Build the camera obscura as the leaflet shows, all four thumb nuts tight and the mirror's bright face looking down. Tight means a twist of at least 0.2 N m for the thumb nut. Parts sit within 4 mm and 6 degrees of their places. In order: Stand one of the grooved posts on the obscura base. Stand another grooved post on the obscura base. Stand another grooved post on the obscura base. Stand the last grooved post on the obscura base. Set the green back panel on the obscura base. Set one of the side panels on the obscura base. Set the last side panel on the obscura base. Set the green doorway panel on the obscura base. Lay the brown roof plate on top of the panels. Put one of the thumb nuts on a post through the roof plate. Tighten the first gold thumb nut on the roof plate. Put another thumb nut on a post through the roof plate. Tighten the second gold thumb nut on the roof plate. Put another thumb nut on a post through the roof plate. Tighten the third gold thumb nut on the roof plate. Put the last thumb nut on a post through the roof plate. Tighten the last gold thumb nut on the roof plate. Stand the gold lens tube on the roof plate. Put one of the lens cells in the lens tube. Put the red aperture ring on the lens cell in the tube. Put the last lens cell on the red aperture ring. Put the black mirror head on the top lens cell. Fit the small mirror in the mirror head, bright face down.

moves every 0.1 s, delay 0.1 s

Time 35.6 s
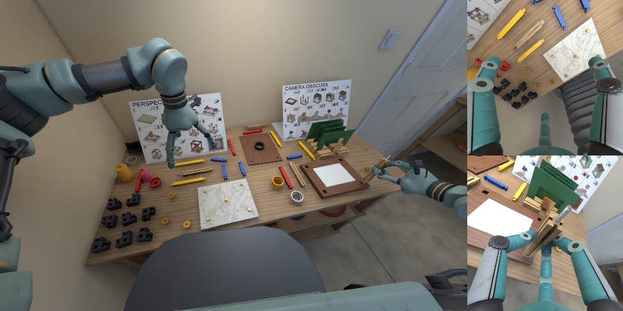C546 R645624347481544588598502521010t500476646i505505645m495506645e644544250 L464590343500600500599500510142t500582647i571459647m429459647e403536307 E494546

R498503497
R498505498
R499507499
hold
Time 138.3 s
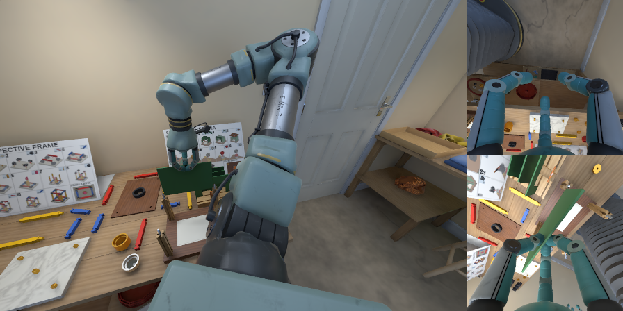C535 R461587354490599504527507404001t500490647i506505646m494505646e535510354 L381613207500600500436500423049t500533647i528484646m472484647e404565141 E420535

R502502496
hold
R502499497
R503500499
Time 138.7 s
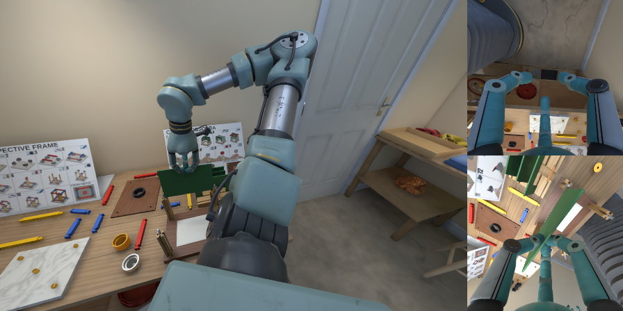C535 R461589353490599504527507404001t500490647i506505646m494505646e535510354 L381613207500600500436500423049t500533647i528484646m472484647e403565141 E420535

R504501501
R503502501501500499500
R501502500501500498500
R500502498501500497500m513491492
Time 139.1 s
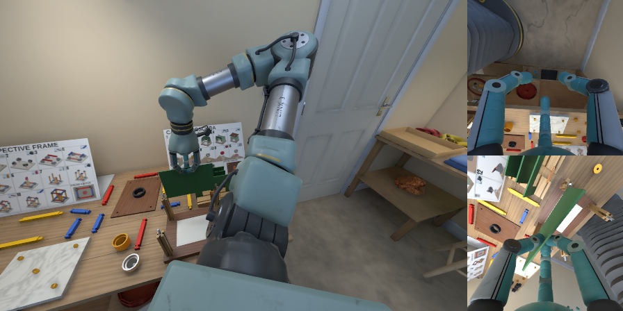C535 R461590354491599505527507404001t500490647i506505646m494505646e535510354 L381613207500600500436500423049t500533647i528484646m472484647e403565141 E420535

R501501497
R500501498
R500501499501500499500
R498502499
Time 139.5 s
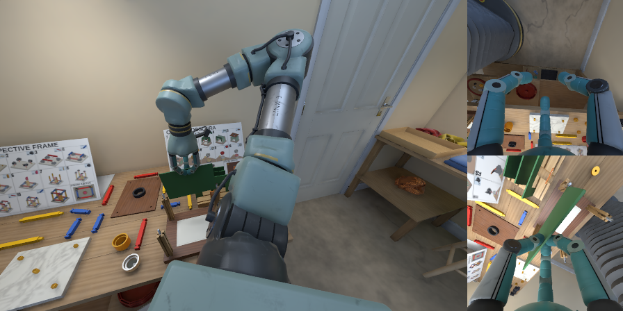C535 R461591353493600505527507404001t500490647i506505646m494505646e533510355 L381614207500600500436500423049t500533647i528484646m472484647e404565141 E420535

R498502498501500498500
R498502498
hold
hold
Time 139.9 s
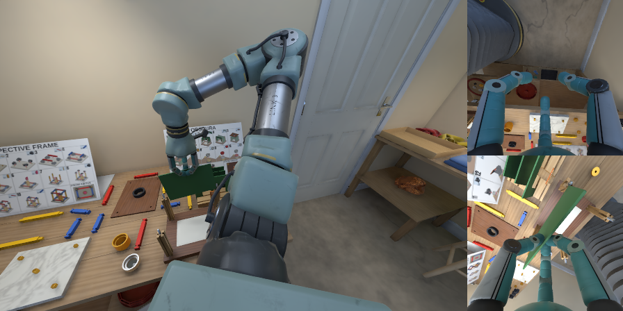C535 R460592353495600506527507404001t500490647i506505646m494505646e530509356 L381614207500600500436500423049t500533647i528484646m472484647e404565141 E420535

hold
R502494499
R501489499
R501482499
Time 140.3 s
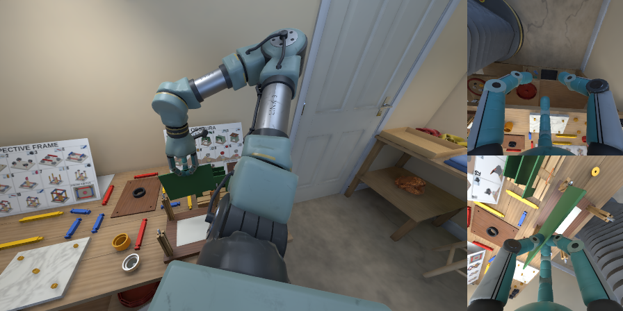C535 R460591353495600506527507404001t500490647i506505646m494505646e530509356 L381613207500600500436500423049t500533647i528484646m472484647e404565141 E420535

R501476499
R501474499
R501475499
R503481500499500503500
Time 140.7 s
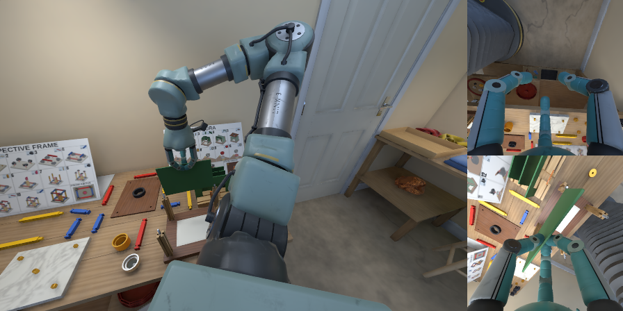C535 R460585353495600506527507404001t500490647i506505646m495505646e531507353 L381613207500600500436500423049t500533647i528484646m472484647e404565141 E420535

R504487500499500506500
R506492501498500509500
R506494500498500509500
hold
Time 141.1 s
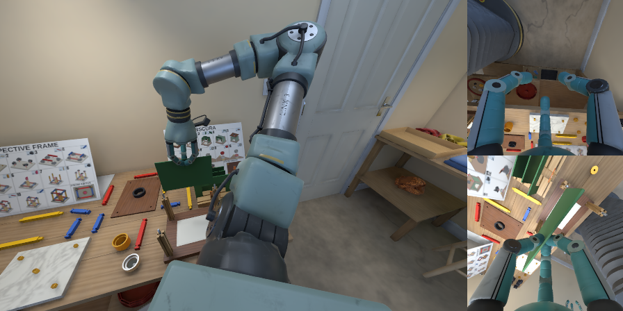C535 R461580354489599505527508404001t500490647i506505646m495505646e536507351 L381614207500600500436500423049t500533647i528484646m472484647e404565141 E420535

hold
R501498499500500501500
hold
hold
